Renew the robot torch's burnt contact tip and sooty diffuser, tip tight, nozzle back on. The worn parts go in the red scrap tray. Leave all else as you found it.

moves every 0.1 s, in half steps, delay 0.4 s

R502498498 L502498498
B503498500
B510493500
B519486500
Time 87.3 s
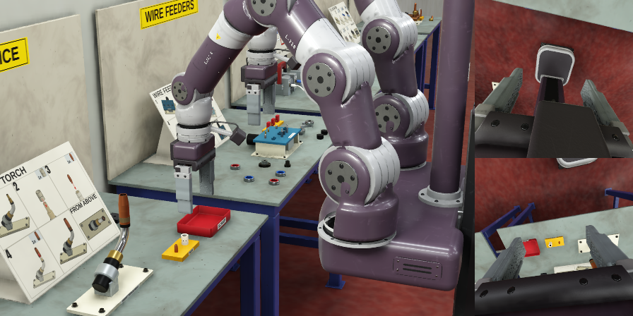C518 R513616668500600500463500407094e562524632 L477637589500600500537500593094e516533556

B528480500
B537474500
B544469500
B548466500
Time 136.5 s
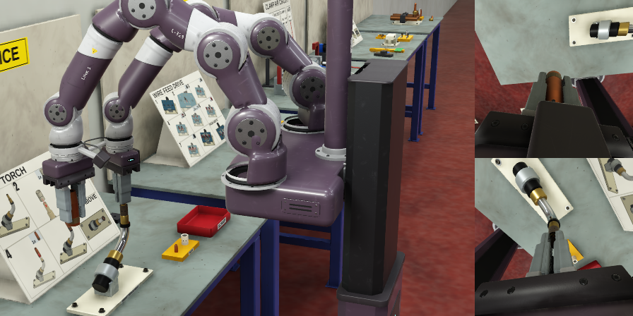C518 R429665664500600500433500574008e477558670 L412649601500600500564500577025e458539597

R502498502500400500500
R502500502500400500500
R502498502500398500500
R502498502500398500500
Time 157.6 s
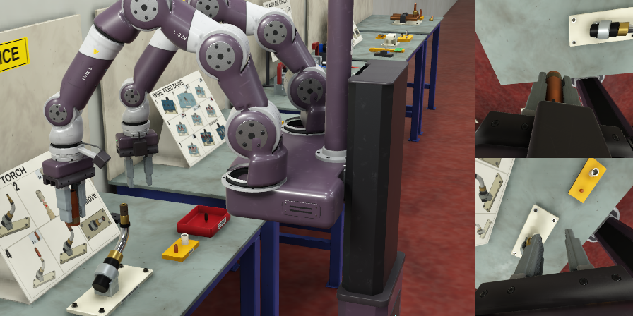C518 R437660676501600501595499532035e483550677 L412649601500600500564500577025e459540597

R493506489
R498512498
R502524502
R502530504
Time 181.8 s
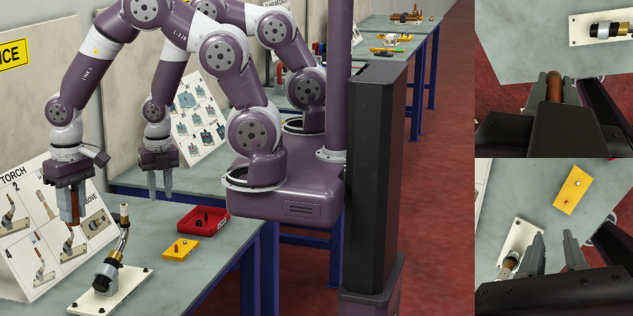C518 R449672686500600500595500532030e483555684 L412649602500600500564500577025e459540597

R509562507
R504552502
R502540502
R502530502
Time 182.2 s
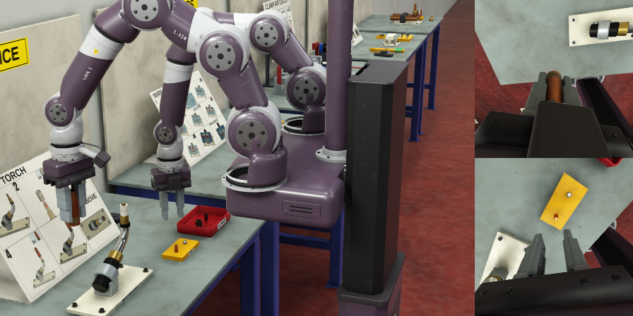C518 R456688692500600500595500532030e478566689 L413649602500600500564500577025e459540597

R502522500
R502516500
R500512500
R502514500
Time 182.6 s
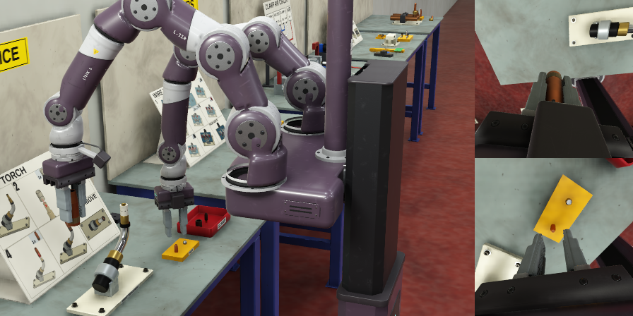C518 R458702694500600500595499532030e474577691 L412649602500600500564500577025e459540597

R502518500
R502522500
R502520500
R502516500
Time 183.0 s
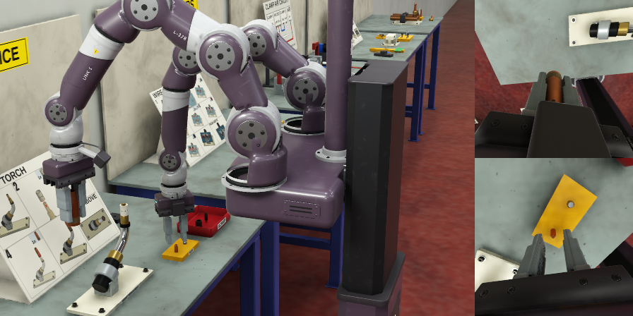C518 R458706694500600500595500532030e473581691 L413649602500600500564500577025e459540597

R502512500
hold
R502500502
hold
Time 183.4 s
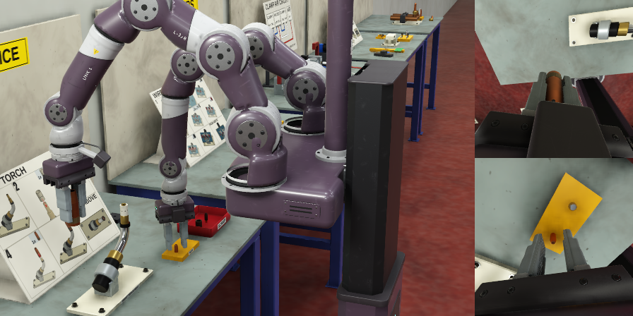C518 R458711694500600500595500532030e472585691 L413649602500600500564500577025e459540597

hold
hold
hold
R500500498500500500489
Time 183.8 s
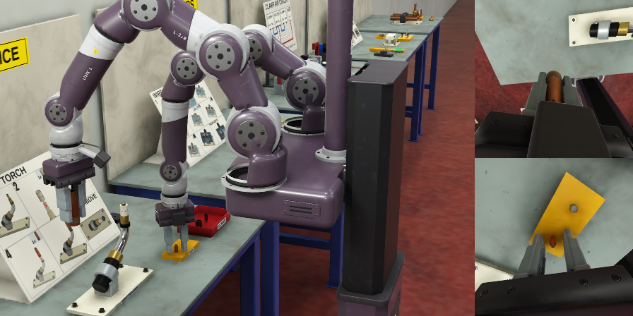C518 R458713694500600500595500532030e472587691 L413649602500600500564500577025e459540597

R498500498
hold
hold
hold
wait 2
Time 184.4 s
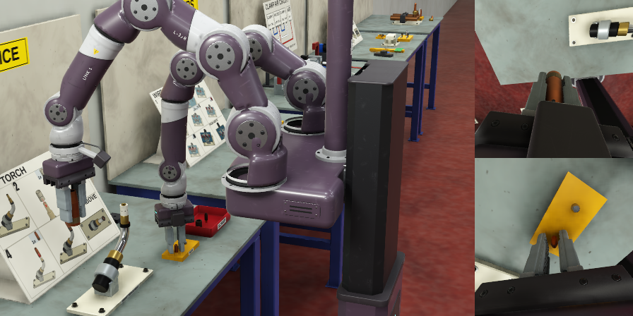C518 R457713694500600500595500532019e472587691 L413649602500600500564500577025e459540597

R502500500500500500481
hold
hold
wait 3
R502496500
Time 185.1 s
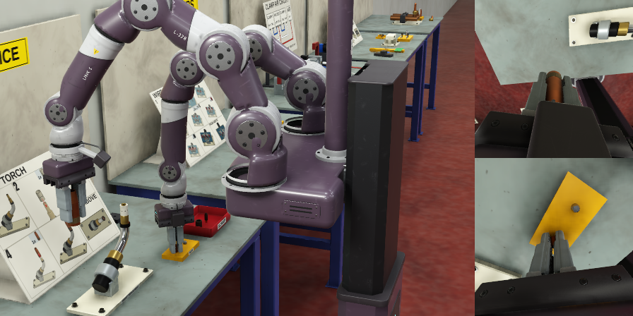C518 R457713694500600500595499532008e472588691 L413649602500600500564500577025e459540597

R502492500
R502488500
R502486500
R502482500
R502478500
R502476500500496500500
R504474500500492500500
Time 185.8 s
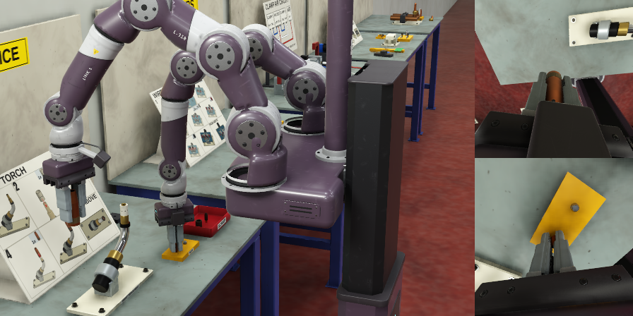C518 R457712694500600500595500532008e472586691 L413649602500600500564500577025e459540597

R502468500500488500500
R502458502500484500500
R502446500500478500500
R500436496500474498500
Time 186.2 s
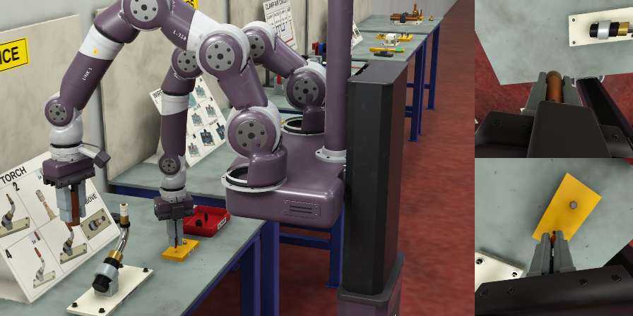C518 R457708694500600500594500533008e473582691 L413649602500600500564500577025e459540597

R493428489500472498500
R486422481500468500500
R479422474498466500500
R473424469498464498500
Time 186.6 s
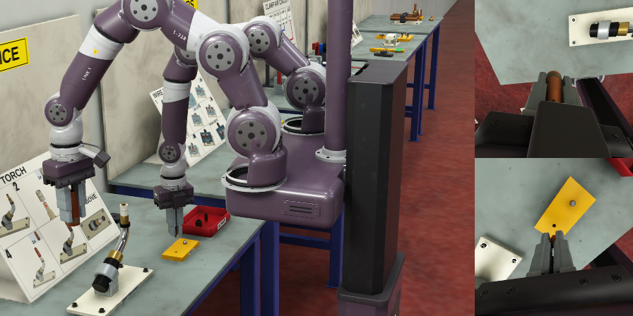C518 R457699694499600501590500544008e475574690 L413649602500600500564500577025e459540597

R470426467500464498500
R470426465500464498500
R468428465500466498500
R464434462500466500500
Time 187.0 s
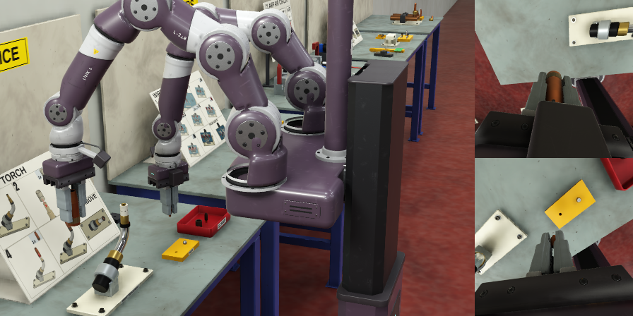C518 R454684691499600501579500562008e480560686 L413649602500600500564500577025e459540597

R457448454498466500500
R452462447498466500500
R452478449498468500500
R457490452500472500500
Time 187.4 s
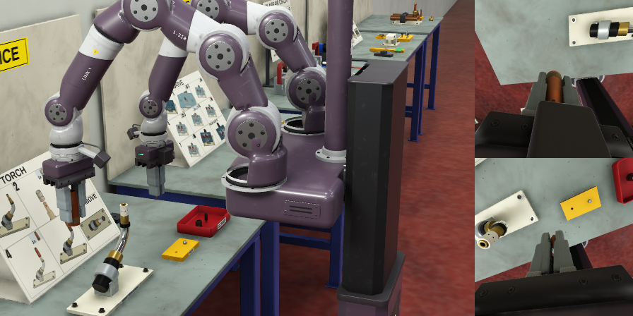C518 R448668683500600501559500581008e485550681 L412649602500600500564500577025e459540597

R465498459500478500500
R473502469498482502500
R484508482498486502500
R495512490498490502500
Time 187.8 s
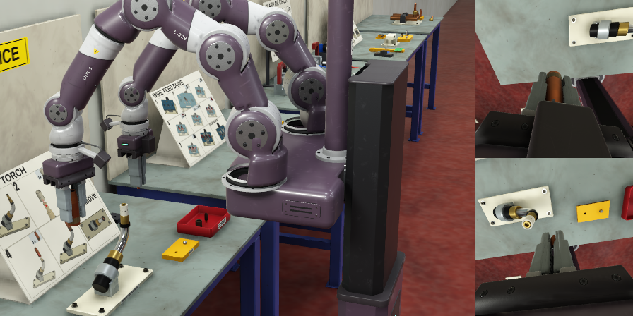C518 R436658672500600500534500594008e484550675 L413649602500600500564500577025e459540597

R500514496
R502514500
R504514502500500500500
R504512502
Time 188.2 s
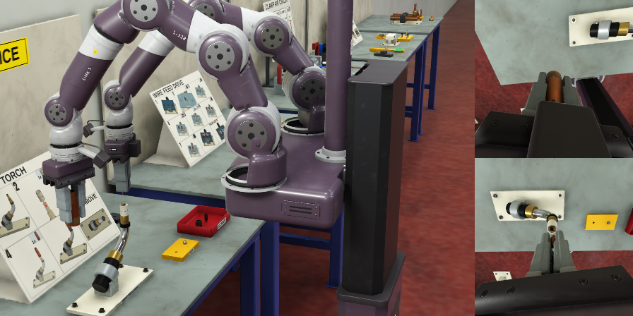C518 R429659665500600500520499598008e480554671 L412649601500600500564500577025e459540597

R502506502
R502502502
hold
hold
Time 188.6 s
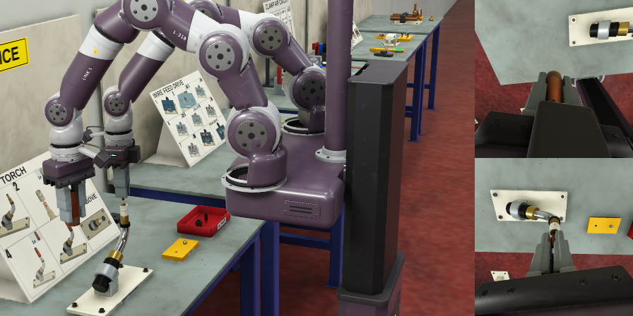C518 R429662664500600500517500598008e479556671 L413649602500600500564500577025e459540597

R504498502
R504500504
R504502504
R504504502
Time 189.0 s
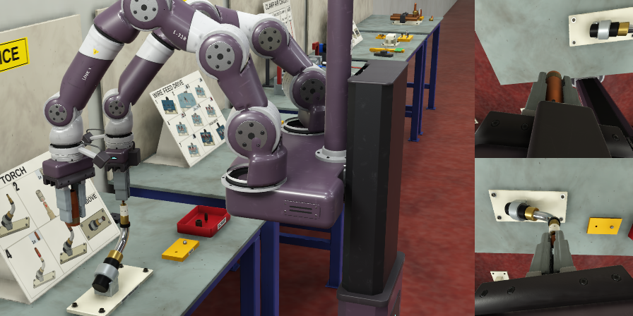C518 R429663664500600500517500598008e478557671 L413649602500600500564500577025e459540597

hold
hold
hold
R502498502
R500500502
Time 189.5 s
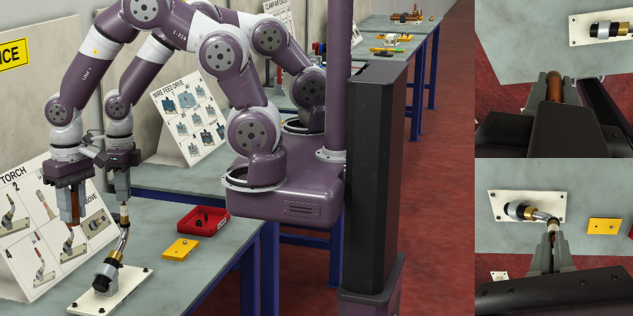C518 R429664664500600500518500598008e478557671 L412649602500600500564500577025e459540597

hold
hold
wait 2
R502500500
R502502500
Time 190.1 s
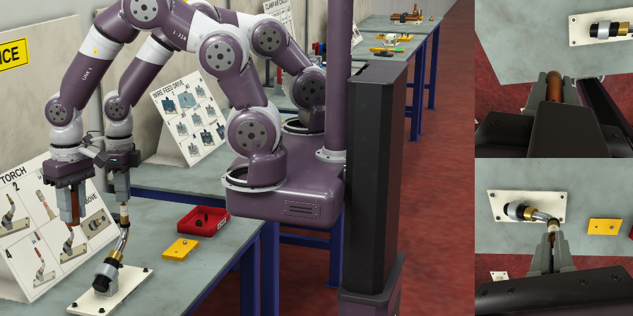C518 R429664664500600500518500598008e478558671 L412649602500600500564500577025e459540597

hold
R502500502
hold
hold
R502502502500512500500
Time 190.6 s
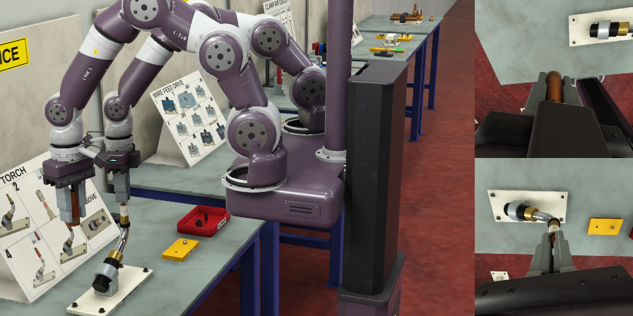C518 R429665664500600500518500598008e478558671 L413649602500600500564500577025e459540597

R502502502500522500500
R502502502500526500500
R502502502500526500500
R502502502500534500500
R502502502500546500500
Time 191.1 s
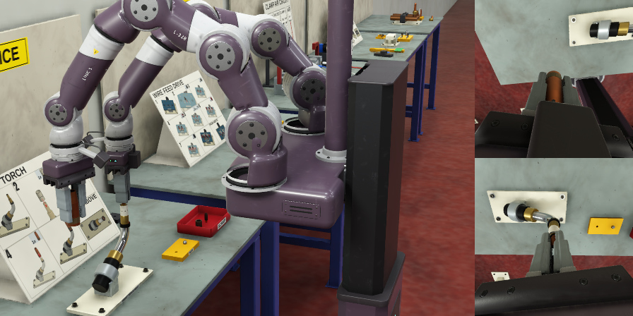C518 R429665664500600500521500598008e478558671 L413649601500600500564500577025e459540597

R504502502500560500500
R504502500500572500500
R504502500500584500500
R504502500500592500500
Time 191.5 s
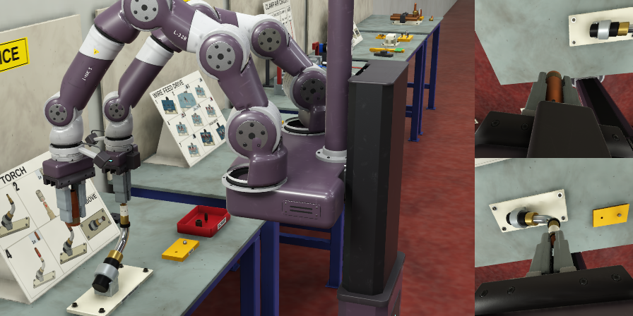C518 R429665664500600500542500591008e478558671 L413649601500600500564500577025e459540597

R504502500500596500500
R504502500500598500500
R504502500500600500500
R504502500500600500500
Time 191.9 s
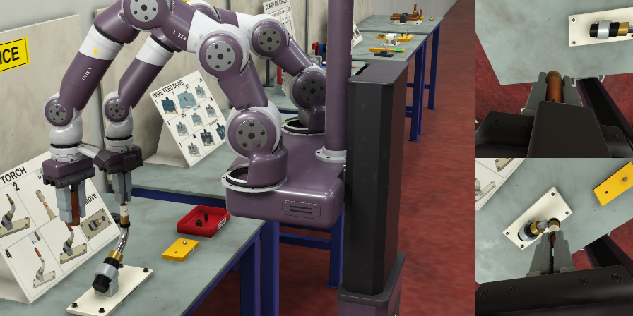C518 R429665664500600500582500557008e478558671 L412649602500600500564500577025e459540597

R504502500500598500500
R502502500500598500500
R502502502500598500500
R504502502500600500500
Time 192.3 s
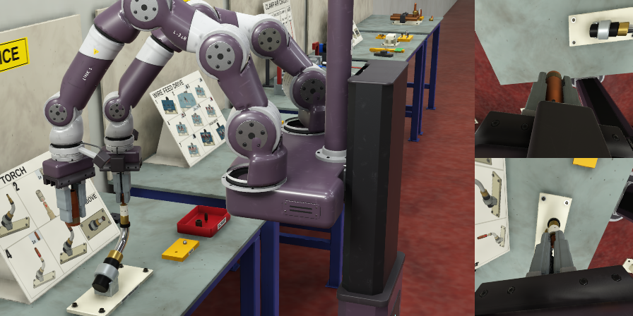C518 R429665664500600500600500496008e478558671 L413649602500600500564500577025e459540597

R504502502500600500500
R504502502500598500500
R504502502500598500500
R504500502500600500500
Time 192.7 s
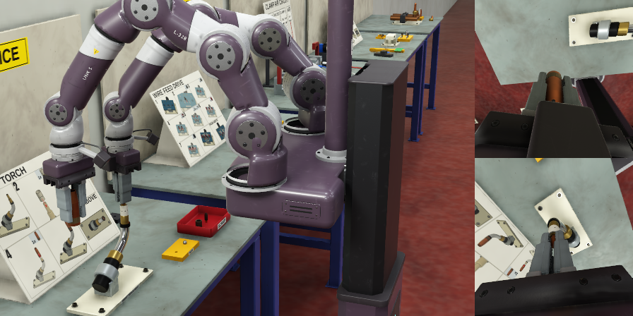C518 R429665664500600500564500423008e478558671 L413649602500600500564500577025e459540597

R504500502500600500500
R502500502500598500500
R502500500500598500500
R502500500500598500500
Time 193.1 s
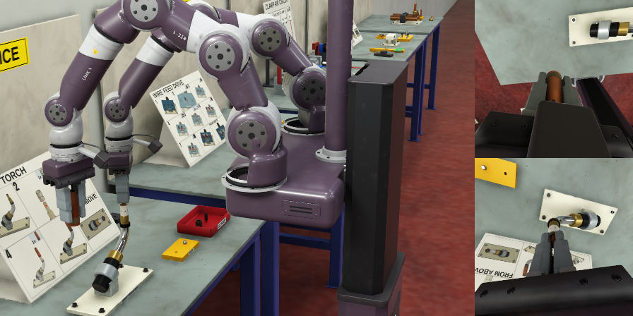C518 R429665664500600500505500400008e478558671 L412649601500600500564500577025e459540597

R502500500500596500500
R502500500500598500500
R502500500500598500500
R502500500500596500500
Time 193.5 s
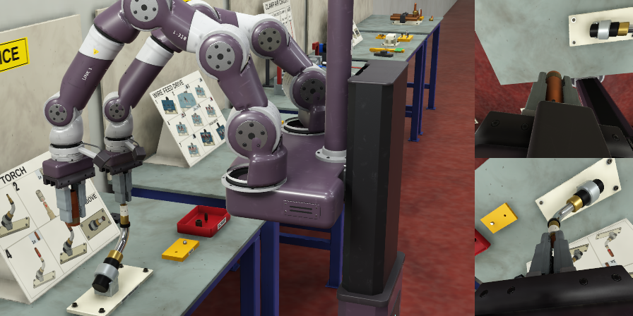C518 R429665664500600500428500431008e478558671 L413649602500600500564500577025e459540597

R502500500500598500500
R502500500500596500500
R502500500500586502500
R502500500500576502500
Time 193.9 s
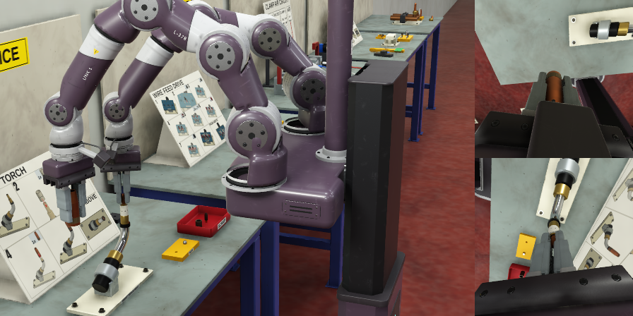C518 R429665664500600500401500489008e478558671 L413649602500600500564500577025e459540597

R502500502500564500500
R502498502500552500500
R502498502500540500500
R502498500500526500500
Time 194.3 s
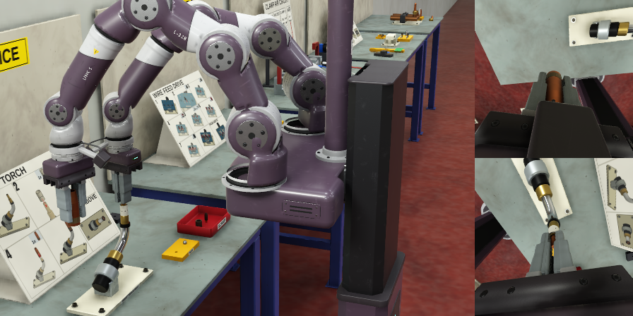C518 R429665664500600500423500564008e478558671 L413649602500600500564500577025e459540597

R502498500500514502500
hold
hold
R502498500500500500514
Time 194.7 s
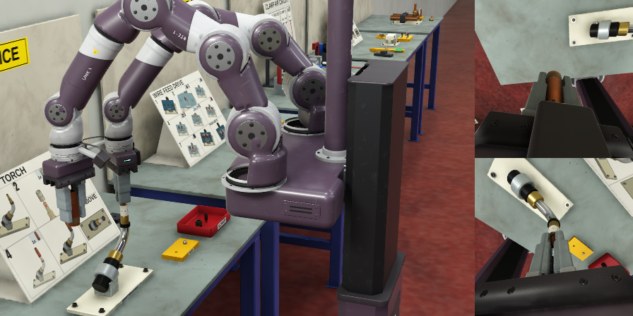C518 R429665664500600500455500589008e478558671 L412649601500600500564500577025e459540597

R502498500500500500509
hold
hold
R504498502500498500500
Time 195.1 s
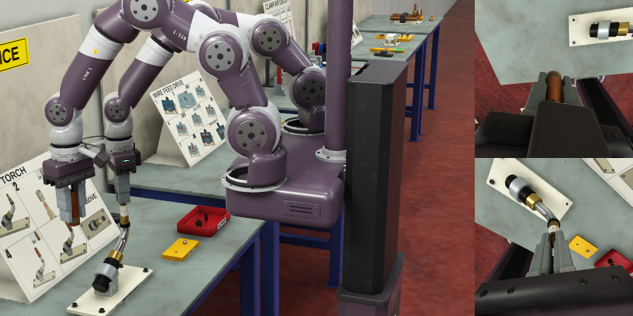C518 R429665664500600500461500592008e478558671 L412649602500600500564500577025e459540597

R504498504500488500500
R502500502500476500500
R502500502498462500500
R504498502498450502500
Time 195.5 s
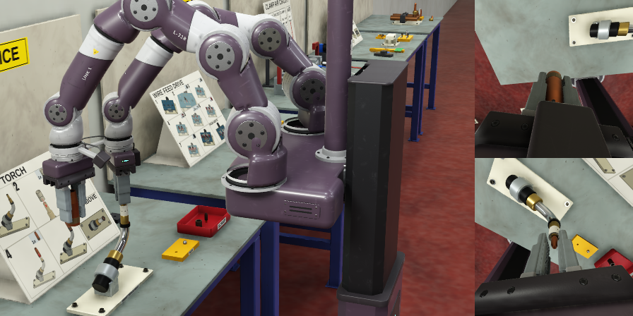C518 R429665664500600500461500592017e478558670 L412649601500600500564500577025e459540597

R504498502500436502500
R504498502500424500500
R502498500500412500500
R502498500500400500500
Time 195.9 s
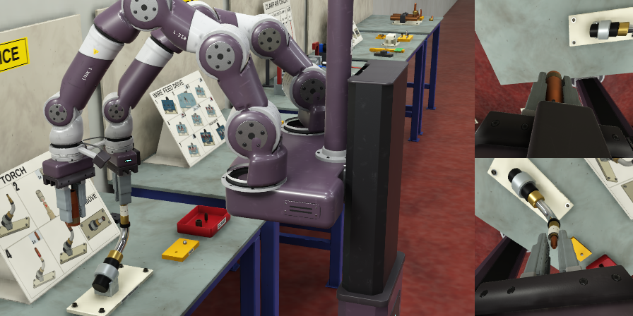C518 R429665664500600500449500586017e478558671 L413649602500600500564500577025e459540597

R502500502500394500500
R502500502500392500500
R504498502500392500500
R504498500500394500500
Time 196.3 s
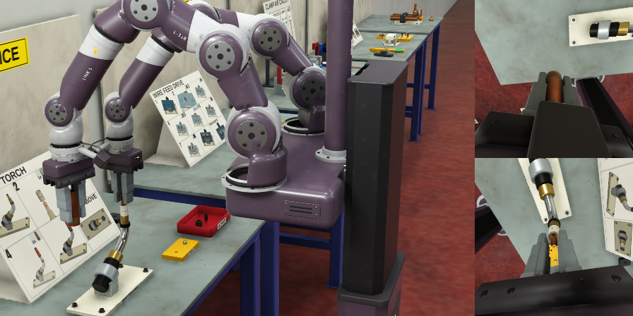C518 R429665664500600500409500541017e478558671 L413649602500600500564500577025e459540597

R504498500500394500500
R502498502500394500500
R502498502500394500500
R502498502500394500500
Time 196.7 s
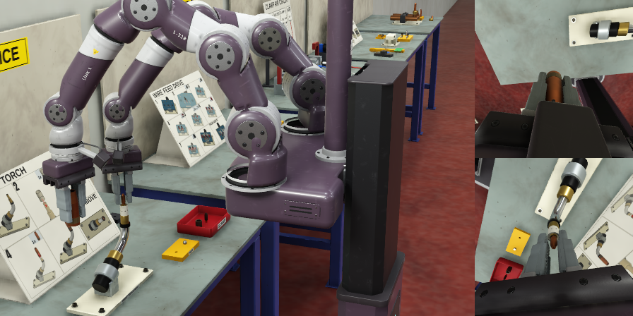C518 R429665664500600500404500471017e478558671 L412649602500600500564500577025e459540597

R502498502500394500500
R502498502500394500500
R504498502500394500500
R504498502500394500500
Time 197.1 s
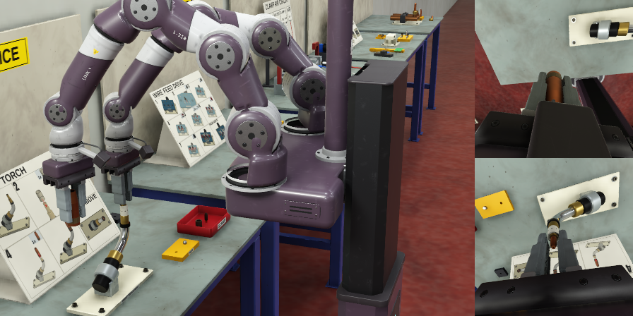C518 R429665664500600500464500407017e478558671 L412649602500600500564500577025e459540597

R502498502500392500500
R502498500500392500500
R502498500500394502500
R502498502500394502500
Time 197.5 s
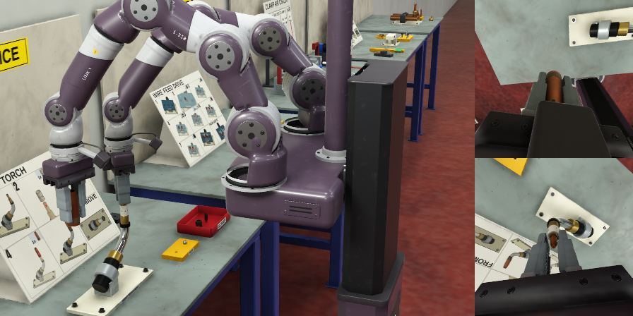C518 R429665664500600500534500406017e478558671 L412649602500600500564500577025e459540597

R504498502500394500500
R504498502500394500500
R502498500500394500500
R502498500500394500500
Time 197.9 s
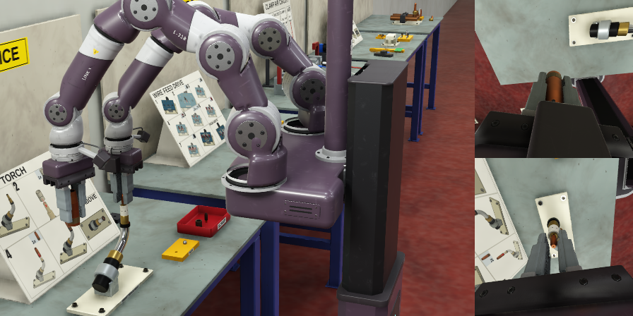C518 R429665664500600500595500470017e478558671 L412649602500600500564500577025e459540597

R502498502500404500500
R502498502500418502500
R502498502500432502500
R502498502500444500500
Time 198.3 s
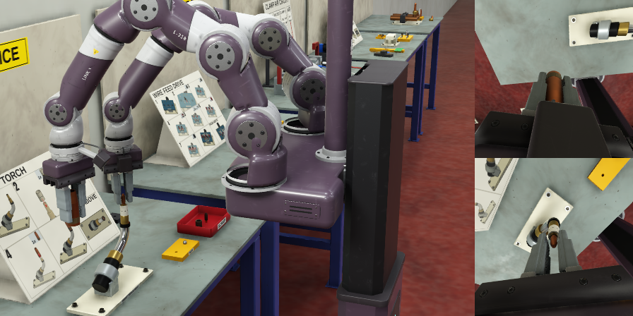C518 R429665664500600500587500548017e478558670 L413649602500600500564500577025e459540597

R502498502500456500500
R504500502498470500500
R504500502498486500500
R502498502500496500500
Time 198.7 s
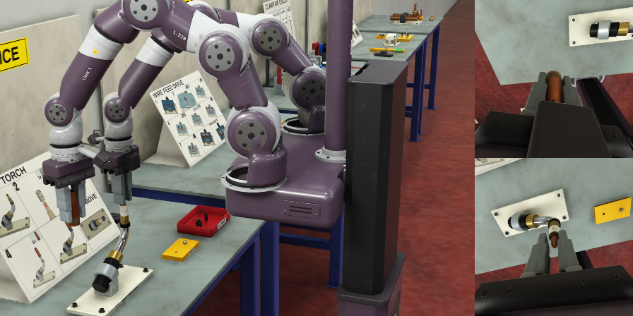C518 R429665664500600501541500591017e478558670 L412649602500600500564500577025e459540597

hold
hold
R504498502500500500483
hold
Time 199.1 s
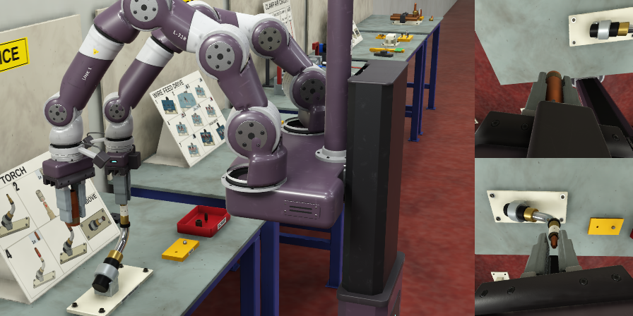C518 R429665664500600500518500598017e478558671 L412649602500600500564500577025e459540597

hold
hold
hold
hold
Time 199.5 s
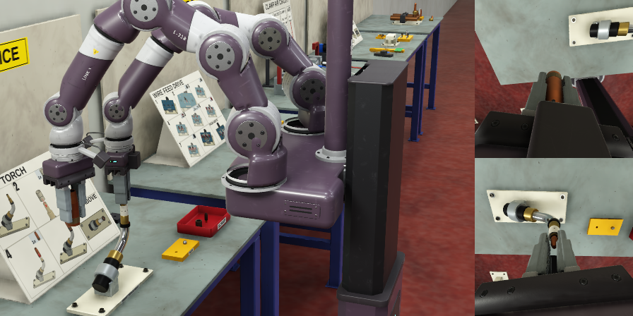C518 R429665664500600500517500598014e478558671 L412649602500600500564500577025e459540597

R502498500500512500500
R502500500500522500500
R502500500500526500500
R502498500500528500500
R502498500500536500500
R502498500500548500500
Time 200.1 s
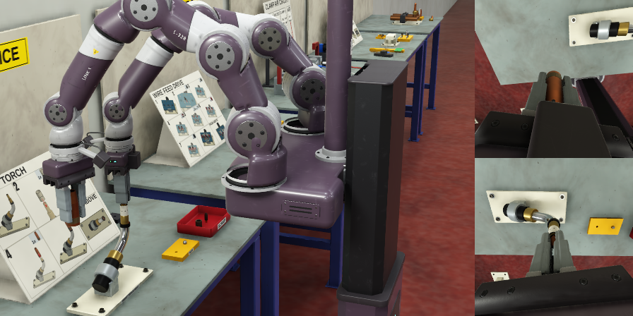C518 R429665664500600500521500598008e478558671 L412649602500600500564500577025e459540597

R502498500500562500500
R502498500500574500500
R502498500500588500500
R502498500500598500500
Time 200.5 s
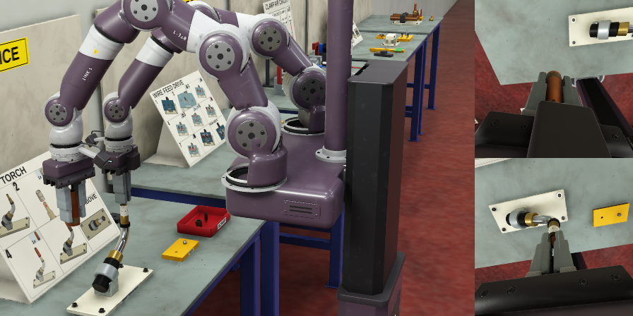C518 R429665664500600500543500590008e478559671 L413649602500600500564500577025e459540597

R502498500500600500500
R502498500500602500500
R502498500500602500500
R502498500500604500500
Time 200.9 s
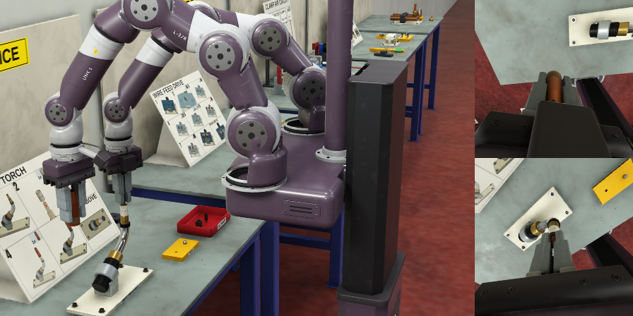C518 R429665664500600500584500554008e478559671 L413649602500600500564500577025e459540597

R502498500500604500500
R502498500500602500500
R502498500500602500500
R502498500500602500500
